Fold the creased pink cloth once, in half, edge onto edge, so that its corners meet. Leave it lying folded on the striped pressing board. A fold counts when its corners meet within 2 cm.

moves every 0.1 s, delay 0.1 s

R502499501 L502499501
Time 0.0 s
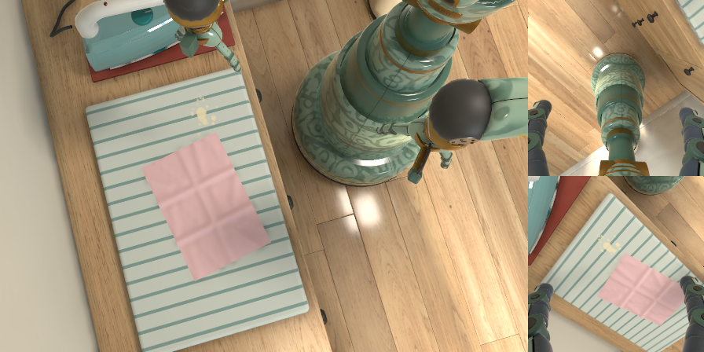C582 R483674324500600500586500449083t500451596i500549597e483640386 L554667284500600500414500551083t500550596i500451597e613602287

R501501500 L502502500e500506496
R501506500e499514496 L501507500e502517490
R502513500e498525496 L501513500e503527487
R502519500e498529496 L502519500e503533487
R501523501e498531496 L502523501e502537486
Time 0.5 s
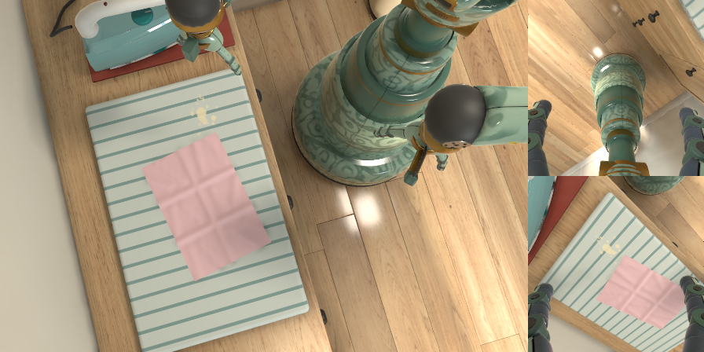C582 R483680324500600500586500449083t500450596i500549597e482649386 L554673284500600500414500551083t500550596i500451597e615613282

R501524501e498531497 L501524501e501536487
R502521501e499527496 L501522500e500531490
R502517501e499523496 L502518501e500527493
R501517500e499524496 L502517501e500527493
R501519500e499524496 L501519500e499528493
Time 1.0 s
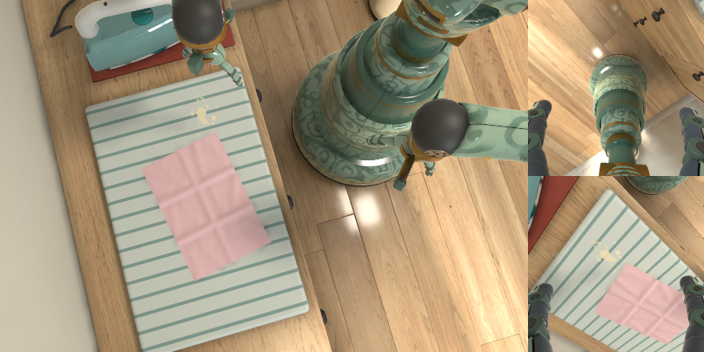C582 R482692324500600500586500449083t500450596i500549597e481664385 L554685284500600500414500551083t500550596i500451597e615630277

R502519501e499524496 L501520500e499529493
R501519501e499526496 L502520501e500531492
R501519501e499526496 L502518501e500530492
R502517500e499523496 L501517501e499527493
R502516500e499522496 L501517501e499526494
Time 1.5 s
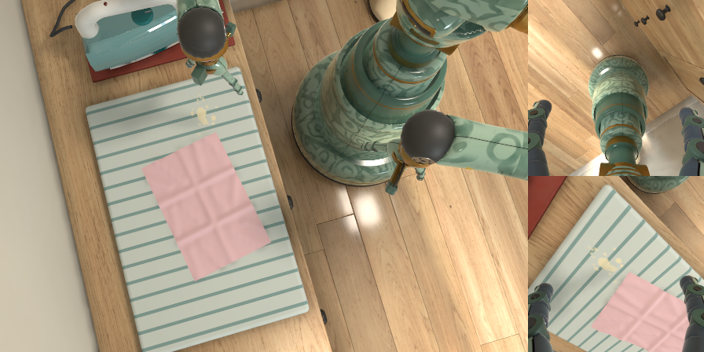C582 R482703324500600500586500449083t500450596i500549597e481678384 L554696284500600500414500551083t500550596i500451597e615645273

R501517501e499524496 L502518500e499530493
R501516501e499526495 L502516500e499532492
R502511501e499524494 L502511501e499529493
Re499515495 Le499520495
hold
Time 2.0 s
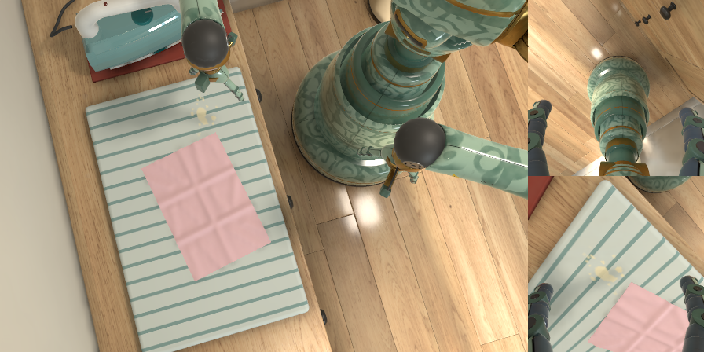C582 R483710324500600500586500449083t500450596i500549597e480689383 L554703284500600500414500551083t500550596i500451597e615660269

hold
hold
hold
hold
Re500496498
Re500489501
